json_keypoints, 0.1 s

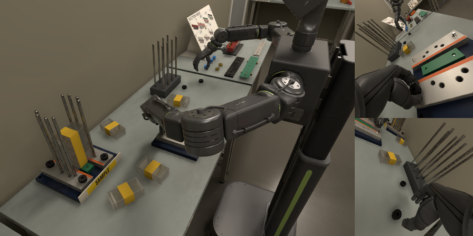R 496 -310 88, 0 0 -100, 78 63 0, 45, tips 13 11 105, 17 69 105, 3 69 105, -11 69 102, -23 71 91. L 468 228 52, 1 2 -100, -32 95 2, 20, tips 13 -24 104, 21 -56 105, 5 -57 105, -8 -36 47, -18 -35 43. Base. Camera 103 882 691, 33 -72 -61, -91 -42 1
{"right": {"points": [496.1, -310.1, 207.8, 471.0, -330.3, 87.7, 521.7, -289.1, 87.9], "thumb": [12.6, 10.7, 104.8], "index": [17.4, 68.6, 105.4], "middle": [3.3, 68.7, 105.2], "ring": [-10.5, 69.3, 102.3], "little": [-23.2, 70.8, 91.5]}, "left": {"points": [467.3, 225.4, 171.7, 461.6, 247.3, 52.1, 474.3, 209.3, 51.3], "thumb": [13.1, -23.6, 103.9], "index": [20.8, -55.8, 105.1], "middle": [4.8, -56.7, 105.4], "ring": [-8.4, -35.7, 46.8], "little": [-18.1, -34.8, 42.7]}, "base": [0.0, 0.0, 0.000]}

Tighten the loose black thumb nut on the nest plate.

{"right": {"points": [496.3, -309.6, 208.0, 471.1, -330.0, 87.9, 521.9, -288.7, 88.1], "thumb": [12.8, 10.4, 104.8], "index": [17.3, 68.9, 105.0], "middle": [3.3, 68.3, 105.3], "ring": [-10.6, 69.9, 102.3], "little": [-23.2, 70.6, 91.5]}, "left": {"points": [467.9, 226.4, 172.2, 470.8, 239.1, 52.3, 465.3, 214.3, 52.2], "thumb": [14.2, -38.4, 99.5], "index": [19.1, -46.1, 102.3], "middle": [4.8, -47.0, 102.0], "ring": [-8.9, -35.2, 47.2], "little": [-17.8, -34.8, 42.7]}, "base": [0.1, 0.0, 0.000]}
